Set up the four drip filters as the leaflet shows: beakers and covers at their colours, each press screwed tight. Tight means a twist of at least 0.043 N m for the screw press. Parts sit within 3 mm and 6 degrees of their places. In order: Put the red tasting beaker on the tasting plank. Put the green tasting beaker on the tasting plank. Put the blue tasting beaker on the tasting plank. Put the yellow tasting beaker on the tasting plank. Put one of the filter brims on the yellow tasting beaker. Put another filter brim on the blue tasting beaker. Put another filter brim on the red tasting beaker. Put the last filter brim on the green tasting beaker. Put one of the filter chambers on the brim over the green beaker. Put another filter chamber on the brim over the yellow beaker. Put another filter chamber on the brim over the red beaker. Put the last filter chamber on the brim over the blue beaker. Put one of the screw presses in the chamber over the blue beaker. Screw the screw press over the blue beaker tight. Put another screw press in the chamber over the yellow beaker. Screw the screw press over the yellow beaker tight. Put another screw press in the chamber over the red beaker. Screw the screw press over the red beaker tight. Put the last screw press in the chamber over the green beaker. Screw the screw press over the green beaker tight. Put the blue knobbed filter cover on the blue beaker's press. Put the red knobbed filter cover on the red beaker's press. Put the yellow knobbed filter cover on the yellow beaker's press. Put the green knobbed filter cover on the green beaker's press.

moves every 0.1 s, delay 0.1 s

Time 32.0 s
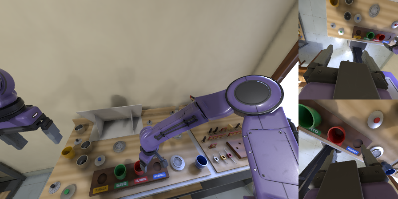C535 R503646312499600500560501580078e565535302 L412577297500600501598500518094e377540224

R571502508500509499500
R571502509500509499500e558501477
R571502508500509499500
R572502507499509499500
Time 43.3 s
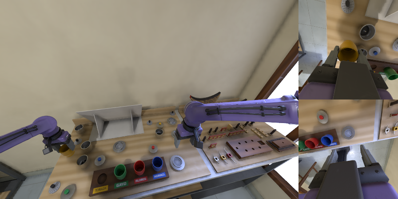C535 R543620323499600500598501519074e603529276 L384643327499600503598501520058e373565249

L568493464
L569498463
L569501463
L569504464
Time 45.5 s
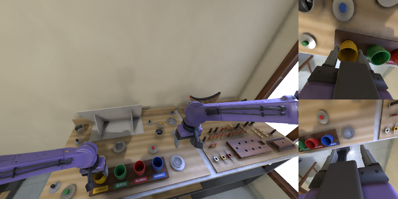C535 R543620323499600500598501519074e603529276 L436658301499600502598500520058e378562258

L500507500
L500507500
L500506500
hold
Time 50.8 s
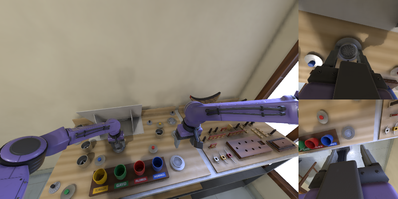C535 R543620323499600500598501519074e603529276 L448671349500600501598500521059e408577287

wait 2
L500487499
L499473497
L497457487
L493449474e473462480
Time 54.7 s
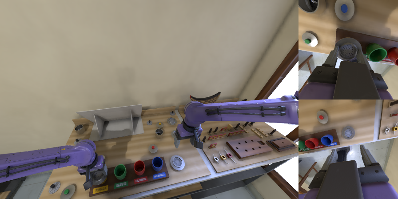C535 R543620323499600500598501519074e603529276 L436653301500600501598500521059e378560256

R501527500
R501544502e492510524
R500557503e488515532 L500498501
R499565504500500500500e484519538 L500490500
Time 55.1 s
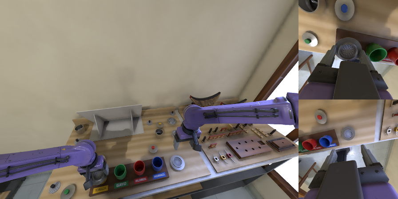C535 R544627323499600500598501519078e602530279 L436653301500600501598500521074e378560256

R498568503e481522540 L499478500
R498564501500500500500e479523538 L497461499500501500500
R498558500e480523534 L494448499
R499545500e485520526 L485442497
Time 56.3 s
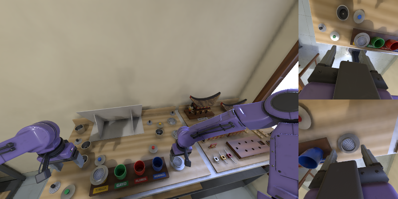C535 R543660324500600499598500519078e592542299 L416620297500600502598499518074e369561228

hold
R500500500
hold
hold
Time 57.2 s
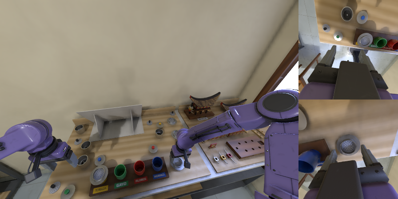C535 R544666324500600499598500519078e590545302 L412619296500600502598500518074e368563226

R501514499501500500468e496509506
R500506499
R500502499500499500500
R500501500500499500500
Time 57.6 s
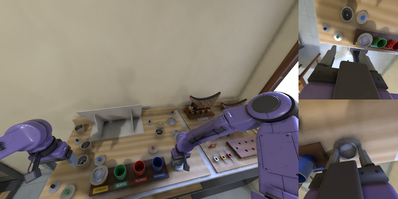C535 R544671324500600500598500519058e588548304 L412618296500600502598500518074e368563226

hold
R500501500
hold
hold
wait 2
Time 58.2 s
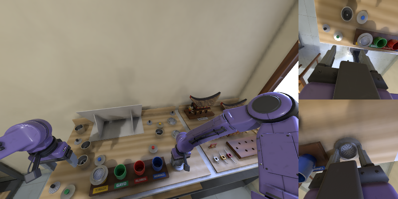C535 R544671324500600500598500520058e588548304 L412618296500600502598500518074e368563226

R500488500
R499473500
R493455499e511474480
R485445496e509471477
R471445492e497471482
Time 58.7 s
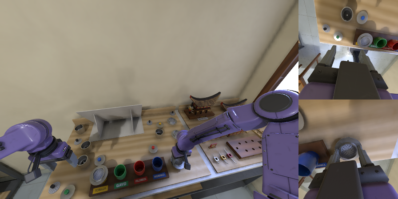C535 R544665324500600500598500519058e590544301 L412618296500600501598500518074e368563225

R458451490e483474489 L500500499
R445464488e467479500
R437476487e456486507
R438491486e451493513
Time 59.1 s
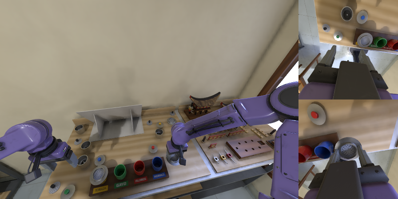C535 R532649321500600500598500519058e587535297 L412618296500600501598500518074e368563226

R444502488e453500514
R460510491
R475514495
R488512498
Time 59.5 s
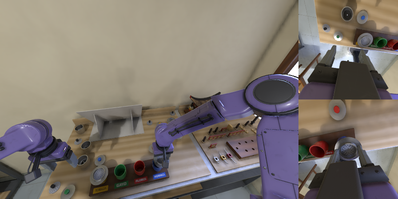C535 R515648317501600500598499519058e572534300 L412618296500600501598500518074e369563226

hold
hold
hold
hold
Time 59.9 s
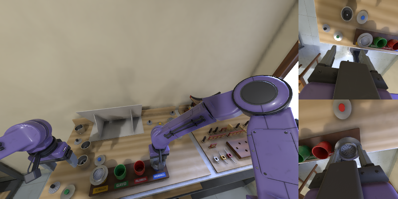C535 R511651317500600500598500520058e568535302 L412618296500600502598500518074e368563226

hold
R501501500
R501502500
R501504499
R500506499
R500507500
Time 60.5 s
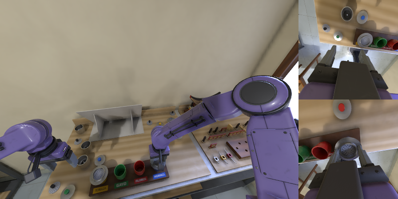C535 R512651317500600500598500520058e568535302 L412618296500600502598500518074e368563226

R500507500
R500507500
hold
hold
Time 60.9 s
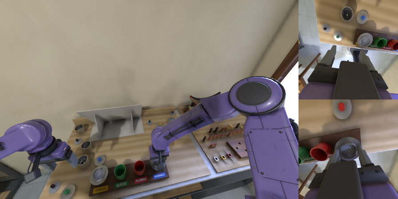C535 R512653317500600500598500519058e567536303 L412618296500600502598500518074e368563226

hold
R501501500500500500516
hold
hold
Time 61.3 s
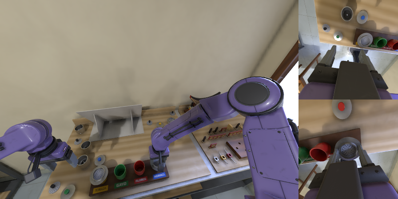C535 R512654317500600500598500519073e566536303 L412618296500600502598500518074e368563226

R500500500
R500495500
R500483500
R505474506e518491491
R515471520e530495491
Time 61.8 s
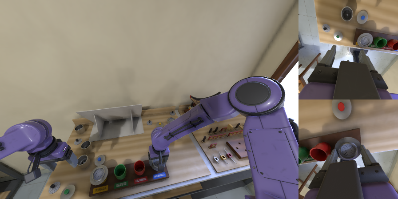C535 R512653317500600500598500520074e567536303 L412618296500600502598500518074e368563226

R527476536e537503495
R535486548e536511499
R540496554500500499504e532516502
R541502556e527520504
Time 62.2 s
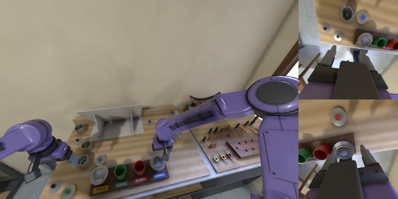C535 R518645326499600500598501520074e577535301 L412618296500600502598500518074e368563226

R541505556
R541506556
R541508556
R541510557
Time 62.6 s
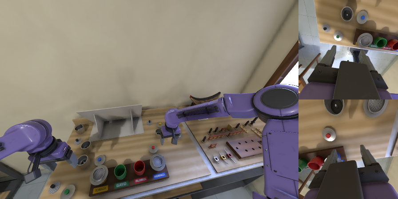C535 R531645343500600499598500520076e585542302 L412618296500600502598500518074e368563226

R541513557e509530512
R541517557
R539521553501500500500
R535527545
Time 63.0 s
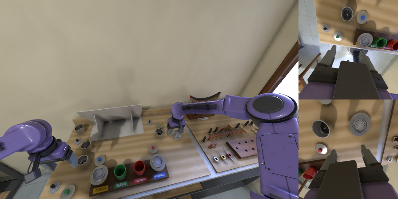C535 R544649362500600499598500520078e588551306 L412618296500600502598500518074e368563226

R526528534
R516527521
R508521512
hold
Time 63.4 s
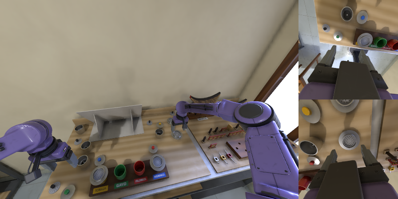C535 R553658374500600499598500520078e587561310 L412619296500600502598500518074e368563225

hold
hold
hold
R500511500
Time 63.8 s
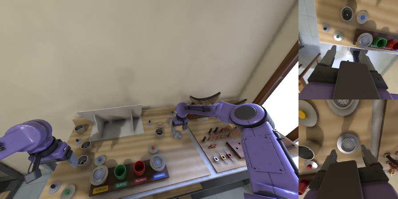C535 R554661375500600500598500520078e586563311 L412619296500600502598500518074e368563226

R500522500500500501500
R500530499
R500529499
R500521500
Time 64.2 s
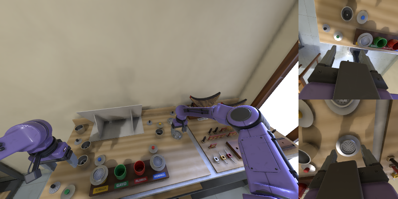C535 R554667375499600500598501520078e585566312 L412619296500600502598500518074e368563226

R499513500500500500468
R499506500500499500500
hold
hold
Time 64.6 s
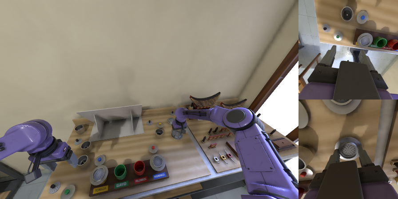C535 R554672375499600500598501520059e583570313 L412619296500600502598500518074e368563226

R500501500500499500500
hold
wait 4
R500486500e506494497
R498469500500499500500
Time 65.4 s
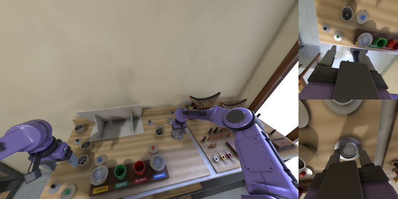C535 R554672375499600500598501521059e583570313 L412619296500600502598500518074e368563226

R495448497500497500500
R489436490500495500500
R480434480500494499500e511458484
R471440471500493499500
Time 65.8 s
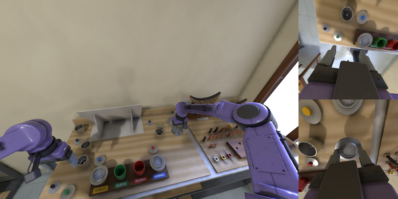C535 R552656374499600500597501524059e586562310 L412618296500600501598500518074e368563226

R461453462499493499500
R454467456499493500500
R449480451499493500500
R446489450499493500500e485478495
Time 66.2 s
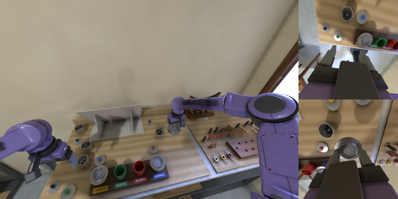C535 R540641362500600501595500532059e588549305 L412618296500600501598500518074e368563226

R445494448499493500500e481482497
R445496447499493500500e478484499
R446498447499493500500e473484499
R445500446500493500500e468485500
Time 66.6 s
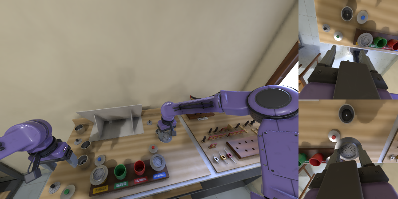C535 R523639346500600500592500539059e582542303 L412618296500600501598500518074e368563226

R444501446500494500500e463486501
R443503446500494500500e459489501
R444506447499493500500
R445511449499493500500
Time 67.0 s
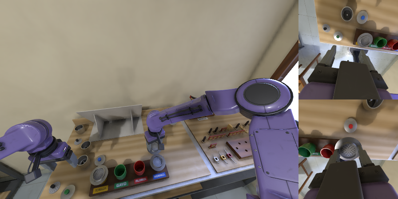C535 R505640329501600501589499545059e571538304 L412618296500600502598500518074e368563226

R450518453499493501500
R457523459500494501500e455507503
R470525471
R482523483500497501500
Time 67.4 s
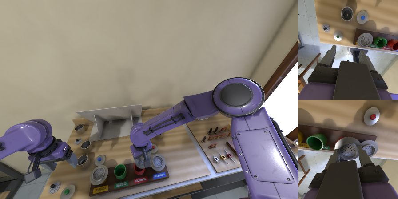C535 R490645314501600500586499551059e555537304 L412618296500600502598500518074e369563226

R492516492
hold
hold
hold
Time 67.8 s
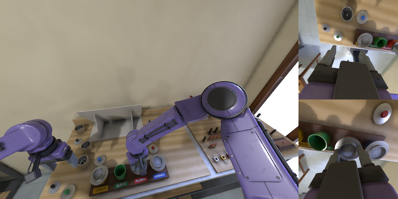C535 R486650311500600500585500553059e549540305 L412619296500600501598500518074e368563226

hold
R500501501
R500502501
R501504501
R501506500
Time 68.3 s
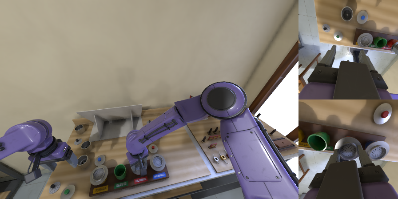C535 R486651311500600500585500553059e549540305 L412619296500600502598500518074e368563226

R501507500
R500507500
R500507500
R500506500
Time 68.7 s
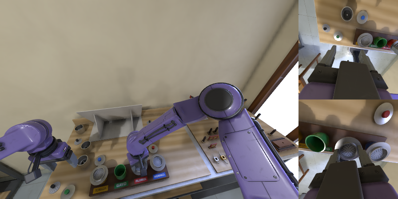C535 R486653311500600500585500553059e548541305 L412619296500600502598500518074e368563226

R500504499
hold
R500502500
hold
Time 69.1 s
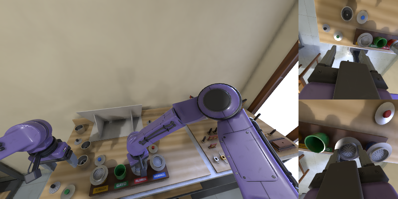C535 R486654311500600500585500553059e548542306 L412619296500600502598500518074e368563226

hold
R500500500
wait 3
R500500500500500500515
hold
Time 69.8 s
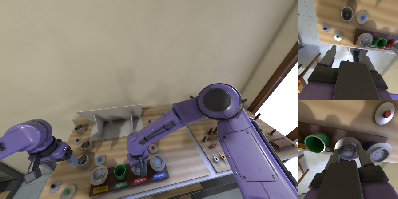C535 R486654311500600500585500553059e548542306 L412619296500600502598500518074e368563226

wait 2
R500499500
R501490501
R502478502
R512465503
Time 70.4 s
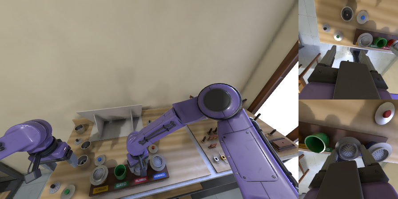C535 R486653311500600500585500553074e548541305 L412619296500600502598500518074e368563226

R526458504e538477489
R542461506e552478488
R555469508e560484487
R564481510e564490486
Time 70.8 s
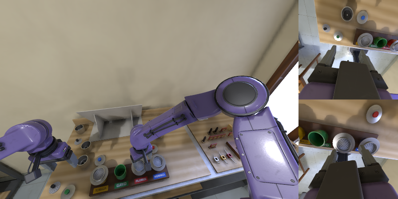C535 R493642313500600500585500553074e558535302 L412619296500600502598500518074e369563226

R569489512e565496484
R569495512e564501482
R568497512e562506480
R567499512e560510477
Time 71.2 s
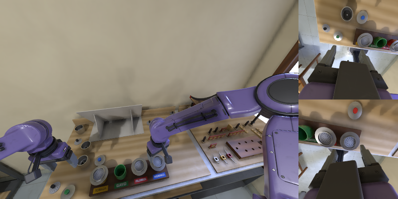C535 R513636316499600500585501553074e579532297 L412619296500600502598500518074e368563226

R568500513e558513474
R568500513e557516471
R569499512e555518467
R565498511e550520466
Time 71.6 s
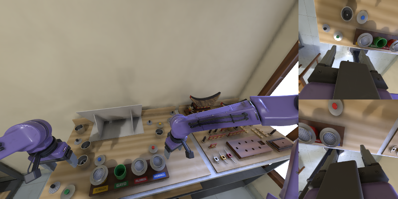C535 R534636321499600500585501553074e598536290 L412618296500600502598500518074e368563226

R559498509e543521467
R547499507
R535499505
R521500503
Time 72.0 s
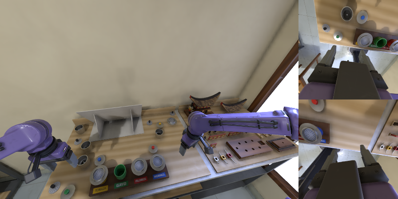C535 R553635324499600500585501553074e613543279 L412618296500600502598500518074e368563226

hold
hold
R502500500
hold
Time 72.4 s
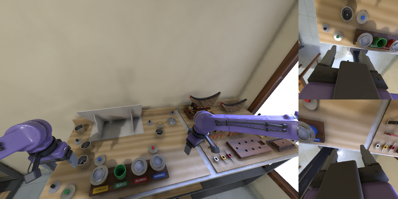C535 R558635325500600500585500553074e617544276 L412618296500600502598500518074e368563226

hold
B500500503
B500500513
B500500530
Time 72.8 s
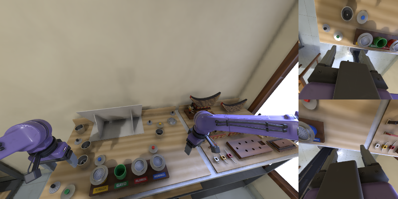C535 R558635325500600500585500553074e617544275 L412618296500600502598500518074e368563226

R498500500 B500500548
L498500499 B500500561
B500500569
R499499500500499500500 B500500572
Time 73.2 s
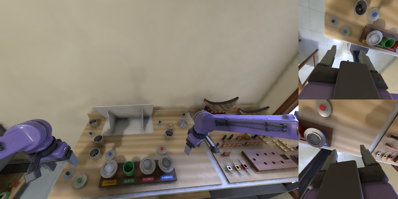C535 R558635325500600500585500553074e618544273 L412618296500600501598500518074e369563229

L500500499 B500500570
R500500500 B500500563
B500500550
B500500534
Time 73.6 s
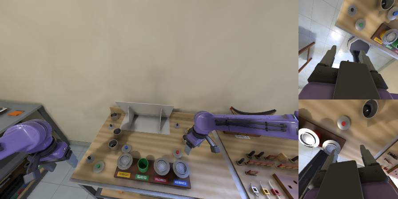C535 R558635325500600500584500554074e618544274 L412618296500600502598500518074e369563228

R501500500 B500500516
R502500500 L502499501
R503500500500501500500
hold
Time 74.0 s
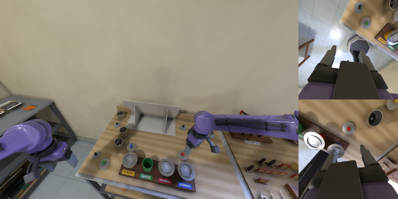C535 R558635325500600500584500554074e616544276 L412618296500600502598500518074e368564225

hold
hold
R510502509500500500504
R522504519
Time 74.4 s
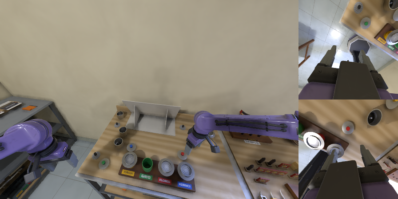C535 R559635325500600500585500553074e616544276 L412618296500600502598500518074e368563226

R537507532e509516499
R547509540e510519501
R552510545e508520504
R554511547e504517508
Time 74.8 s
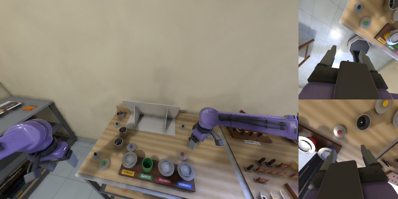C535 R569637335500600499585501553078e619548276 L412618296500600502598500518074e368563226

R554511549e499515513
R555511550e495513518
R555512550e492512521
R556512550e489513525
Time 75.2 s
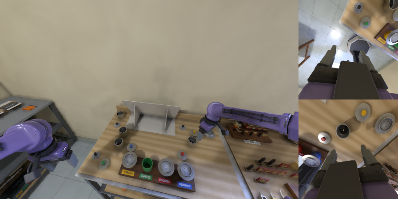C535 R587640350500600499585501553078e619553279 L412618296500600502598500518074e368563226

R555513549
R555514548
R552519546
R549525545
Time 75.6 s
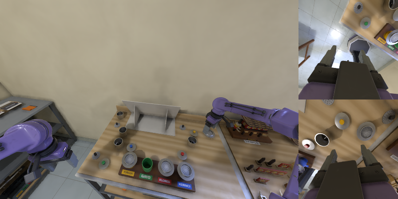C535 R604645365500600499585501553078e615558288 L412618296500600502598500518074e368563226

R541533538
R532538530
R520536519
R510529511
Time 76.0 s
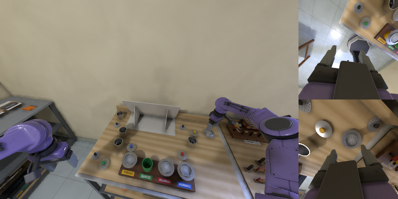C535 R617655377500600498585501553078e606568300 L412618296500600502598500518074e368563225

R503518505
hold
hold
hold
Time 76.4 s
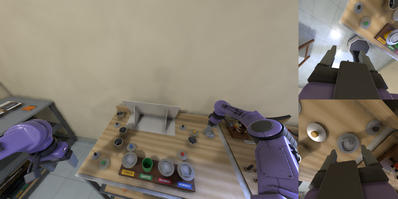C535 R619661379500600499585500553078e602575303 L412618296500600502598500518074e368563226

hold
hold
R500511500
R500521499
R500529498
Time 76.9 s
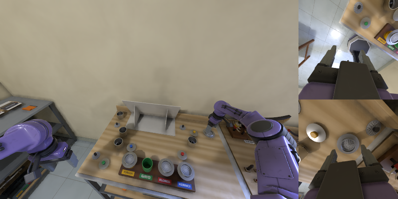C535 R619662379500600500585500553078e602575304 L412618296500600502598500518074e368563226

R500530498
R500523499
R500514500500500500468
R499506500500499501500
